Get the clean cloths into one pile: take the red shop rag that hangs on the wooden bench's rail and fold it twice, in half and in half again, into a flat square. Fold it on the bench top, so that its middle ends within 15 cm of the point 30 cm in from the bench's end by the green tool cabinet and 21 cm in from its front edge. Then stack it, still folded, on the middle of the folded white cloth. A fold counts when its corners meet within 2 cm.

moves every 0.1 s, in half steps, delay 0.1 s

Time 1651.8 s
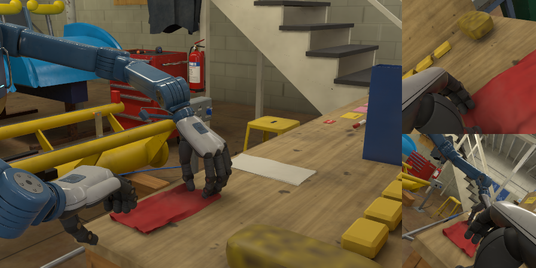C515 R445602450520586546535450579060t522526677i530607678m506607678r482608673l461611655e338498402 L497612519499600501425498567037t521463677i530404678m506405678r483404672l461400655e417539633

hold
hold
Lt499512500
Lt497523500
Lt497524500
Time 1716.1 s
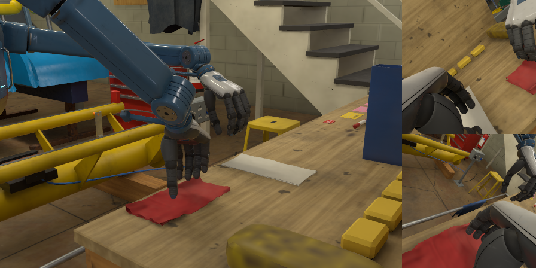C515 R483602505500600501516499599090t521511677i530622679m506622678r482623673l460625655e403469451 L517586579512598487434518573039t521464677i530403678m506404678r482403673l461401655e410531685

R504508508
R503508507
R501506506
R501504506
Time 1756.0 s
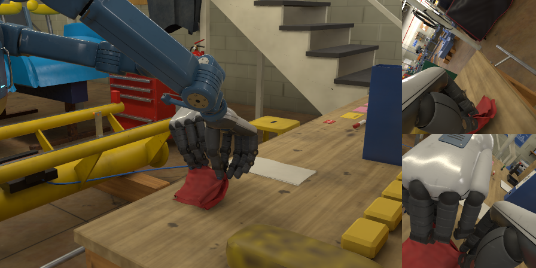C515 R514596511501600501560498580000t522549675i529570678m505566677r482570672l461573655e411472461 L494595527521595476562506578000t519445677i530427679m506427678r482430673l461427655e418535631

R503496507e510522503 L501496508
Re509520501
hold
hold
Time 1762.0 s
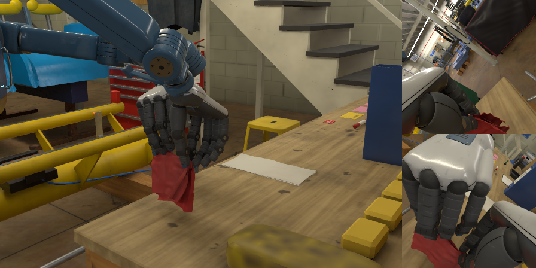C515 R491579485495600494560508579000t522549675i529570678m506566677r482570672l461573655e389455446 L471577502508592462560526576000t519444677i532429678m505427679r482430673l461427655e419528631

R463498466493500507500e495502494 L463498469485500514500
R464498464491498509500e492508487 L465500467483500513500
R464500464491498509500e497504493 L465500467482500514500
R465500467491500509500e500498500 L463500469484500516500e491530479
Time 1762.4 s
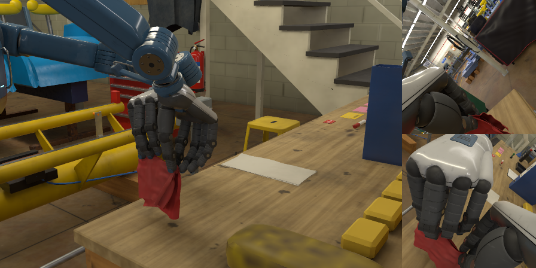C515 R484579477490599489559515579000t522549675i529570678m506566677r482570672l461573655e385453443 L464577494499588452557540572000t519444677i532429678m505427679r482430673l461427655e417535629

R465498467491500509500e498502496 L465500470484500516500e492522480
R465498467491500509500e494508491 L465500470482500514500e490530476
R468502472490500510500e504506498 L470504473484500516500
R477508481490500510500 L478510482483500517500
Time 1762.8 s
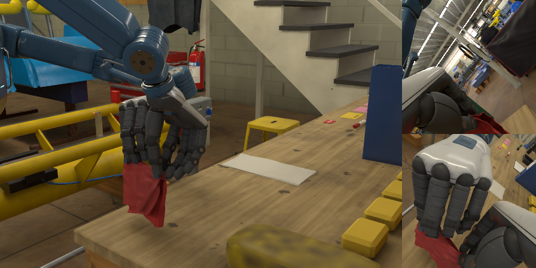C515 R476580469484597483559523578000t522549675i529570678m506566677r482570672l461573655e381452441 L456578487490581442552554566000t519444677i532429678m505427679r482430673l461427655e416541627

R495514496487498511500e537510524 L494518498479500519500
R508522513487498511500e551522529 L509526514478498521500
R518526523487500511500e557530531 L520530527478498521500
R525526528489500509500e558536529 L524532532480500518500
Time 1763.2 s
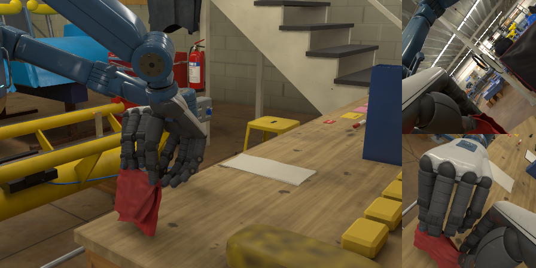C515 R476584469477594475556533576000t522549675i529570678m506566677r482570672l461573655e386452445 L456582486479569430542570557000t519444677i532429678m505427679r482430673l461427655e412552624

R525526533e552542520 L525530533487502511500
R527522534497500500500e543544512 L524526532495500506500
R527520531498500499500e538548505 L524522535
R527520534e535548506 L526520536t505472489i496515494m501508496
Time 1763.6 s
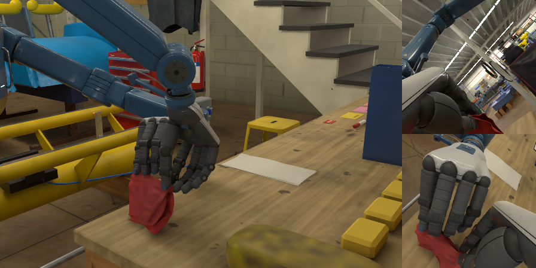C515 R482590475473592471555539574000t522549675i529570678m506566677r482570672l461573655e395459449 L462588493474560425536578550000t519444677i532429678m505427679r482430673l461427655e409559620

R527520534e537542514 L527518534t504479493i497511496m501506497
R527520534e539538521 L525522533502502497500t504482494i498509496m501505497
R527520531 L523522534505502496500t505480493i499511496m501506497
R525520528 L515516528505500496500t505477492i498513495m501507497
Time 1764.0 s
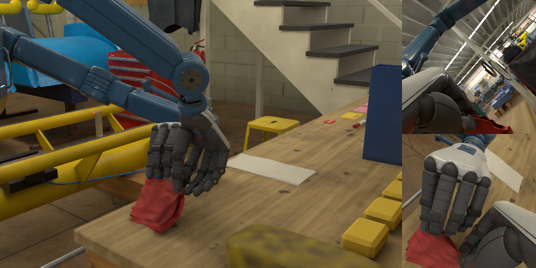C515 R489595483473592471555539574000t522549675i529570678m506566677r482570672l461573655e402465453 L469594500475561425537578550000t518444677i531429678m505427679r482430673l461427655e408556615

R515514521 L505508521505500496500t506474491i498514495
R508506516 L500504517t505475491i498513495e495468462
R503500507 L493498513504500498500t505478493i498512496e501472471
Lt505479493i498512496m501506497e500482480
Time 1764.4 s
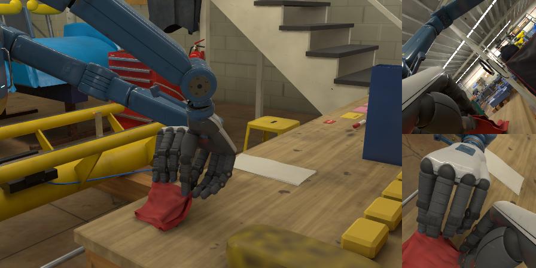C515 R492599487473592471555539574000t522549675i529570678m506566677r482570672l461573655e406469456 L472597503475563426539576552000t518444677i531428679m505427679r482430673l461427655e408552609

Lt504484495i498510496m501505497
Lt505482494
Lt504484495
hold
R498498503 L490494507501500498500m500506498
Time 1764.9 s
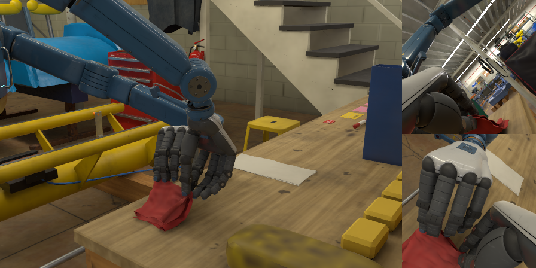C515 R492599486474592471555539574000t522549675i529570678m506566677r482570672l461573655e406469456 L473597504476564427539576553000t518444677i531427679m506426678r482430673l461427655e409550609

R499500504502500497500 L491496509502500497500
R501506506506500495500 L494498508504500495500
R503512507509500491500 L497502510507500493500e497492488
R504516508511500488500 L497504510511500491500t505483494e503494510
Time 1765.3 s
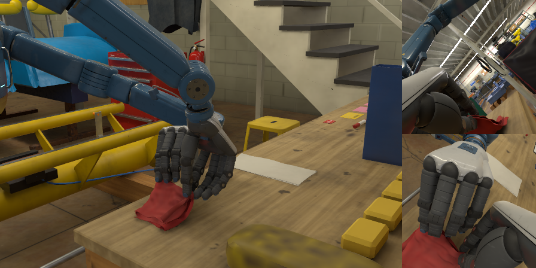C515 R493600487476594474556535575000t522549675i529570678m506566677r482570672l461573655e406470455 L474598504477566428541574554000t518444677i531427679m505426679r482430673l461427655e409549606

R506516512512500487500 L500506517511500488500e505496521
R503516512515500486500 L500502517511500488500t505480494i498513496m501507497e503494517
R502518511515500486500 L499504519511498488500t505477493i498514495e506496512
R504516508515500486500 L498502513509500491500t505475491i498515494m501508496e497494500
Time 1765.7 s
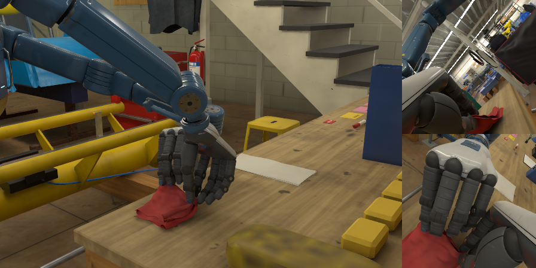C515 R495605490485597483558522578000t522549675i529570678m506566677r482570672l461573655e403475448 L476601507483574435546565561000t518444677i530428679m506426679r482430673l461427655e411548613

R504514508514500488500 L501500513507500493500t506472489i498516493m500509495e498494489
R501512506510502490500 L500500510505500494500i498516494e496496485
R501506506509502491500 L497496508504500495500i498517493e493496483
R498502503 L494498508t506470488i498519492m502510495
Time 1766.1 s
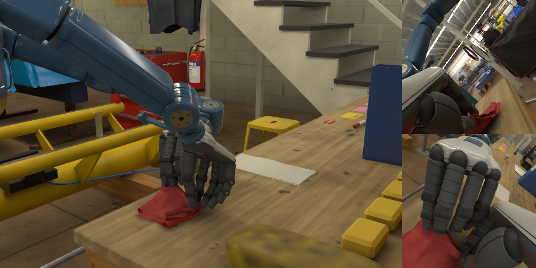C515 R497609492492599492560511579000t522549675i529570678m505566677r482570672l461573655e400482441 L477602508487578438549559564000t518443677i530427679m505426679r482430673l461427655e412547617

L494496508501500498500
Li497518493
L494494505
hold
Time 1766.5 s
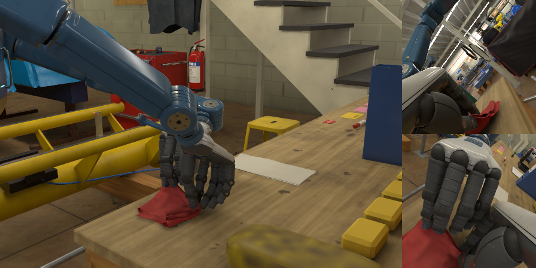C515 R497609492494600494560509579000t522549675i529570678m505566677r482570672l461573655e399483439 L478602509487578439550558564000t519443677i532428679m506426679r482430673l461427655e412547617

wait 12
Rt501520494i500487495m501498498r500502501l500501500
R499496502t500509497i501505501m500509500r499510501l499509501
R500494503t499496500i501515501m500517500r499522502l499520501
R501492506t498488502i500522500m500520501r500517500l500520500
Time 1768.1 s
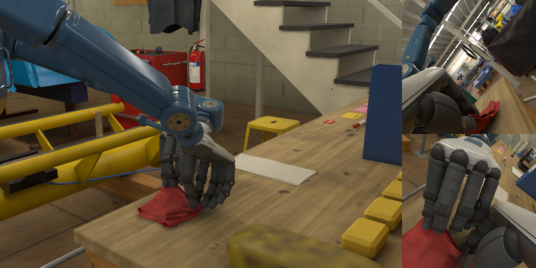C515 R497609492494600494560509579000t523550675i530572679m506569677r482573673l461575655e399483439 L478602509487578439550558564000t519443677i532428679m506426679r482430673l461427655e412547617

R503488507t499484503i499520500m500517501r501509499l501511499 Lt505476491i497514494m500508496
R503482510t500491501i500512499m500513501r501507499l501507499 Lt504483495i497510497m500506498
R501470508t500498500i500503499m500507500 Lt504484495i498509497
R501460506
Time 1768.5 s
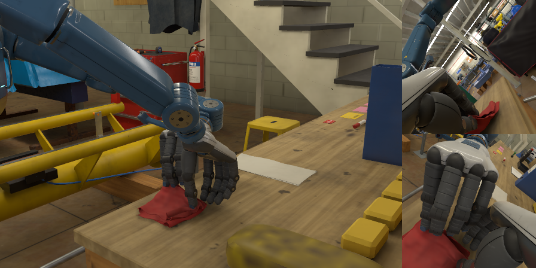C515 R498607493494600494560509579034t521538677i530594679m506592678r482590673l461594655e399482440 L478602509487578439550558564000t518444677i530429678m506427679r482430673l461427655e412547618

R498450503
R494448501
R496456499
R496470499
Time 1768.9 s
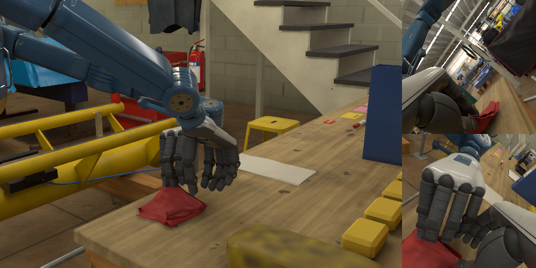C515 R498598493494600494560509579035t521539677i530594678m506595677r483595673l461598655e397476440 L478602509487578439550558564000t518444677i531428679m506427679r482430673l461427655e412547618

R497484500
hold
hold
hold
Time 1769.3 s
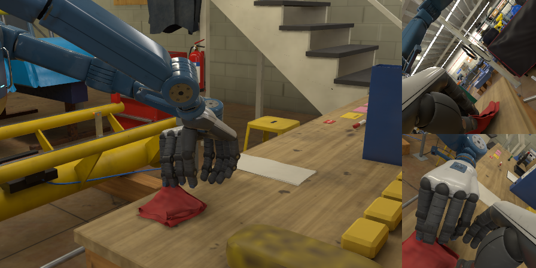C515 R498594493494600494560509579035t521539677i530594678m506595677r483595673l461598655e396474440 L478602509487578439550558564000t518444677i531428679m506427679r482430673l461427655e412547617

R489494495501502496500e493516485
R480492483504506491500e476516468
R469490468508512486500e453510452
R456488458508516481500e433510439
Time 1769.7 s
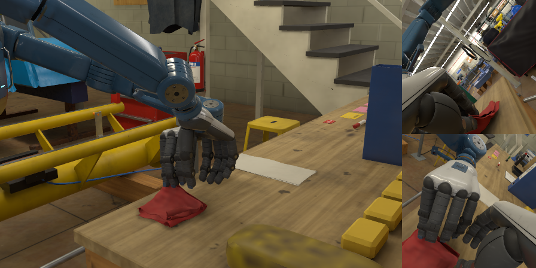C515 R496594491497600495562506578035t521539677i530594678m506595677r483595673l461598655e392475436 L478602509487578439550558564000t518444677i531428679m506427679r482430673l461427655e412547618

R445490460511518478500e419510434
R437492472512518477500e417510440
R429496489512520477500e423502452
R423502504511520478500
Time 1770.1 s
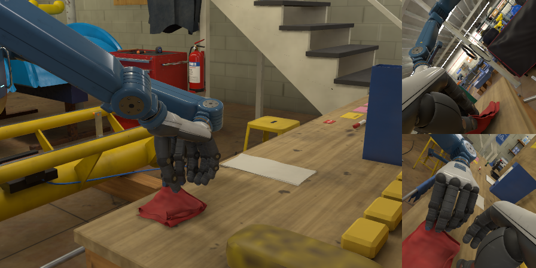C515 R487592483513599503572488569035t521539677i530594678m506595677r483595673l461598655e374474422 L478602509487578439550558564000t518444677i531428679m506427679r482430673l461427655e412547618

R419504513511520478500
R417506516511520478500
R415508515511520478500e455510477
R418508515510518480500e458522477
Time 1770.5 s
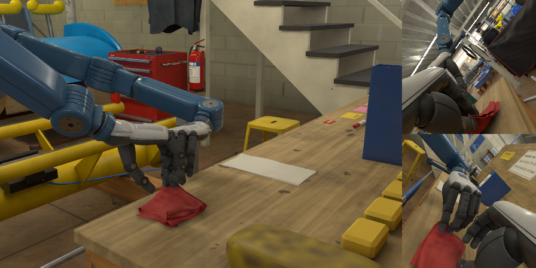C515 R471593484533594509577468554035t521539677i530594678m506595677r483595673l461598655e359472415 L478602509487578439550558564000t518444677i531428679m506427679r482430673l461427655e412547617

R422508516508518481500e460534474
R429508513509516484500e466540475
R447506509507512487500e478534482
R467504505503508492500e488526489
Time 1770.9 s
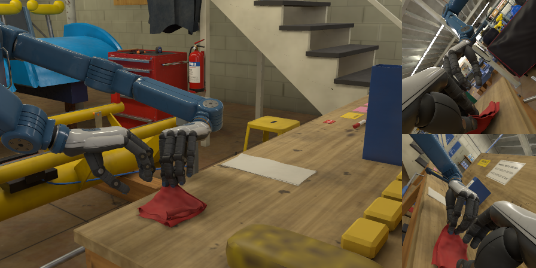C515 R455594487549586511577451540035t521539677i530594678m506595677r483595673l461598655e348478409 L477602509487578439550558564000t518444677i531428679m506427679r482430673l461427655e412547617

R485504504e498516496
Re503508500
R497498500
hold
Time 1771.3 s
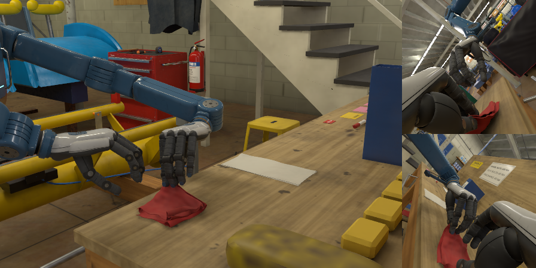C515 R451595488553584511577447536035t521539677i530594678m506595677r483595673l461598655e346481407 L478602509487578439550558564000t518444677i531428679m506427679r482430673l461427655e412548617

R497496500500500500500t501500500i500501500
Rt521508500i501516502m500507503r500501500
Rt555533489i503550498m499532507r499517503l498506500
Rt569560468i506585479m499579498r496559499l492526497
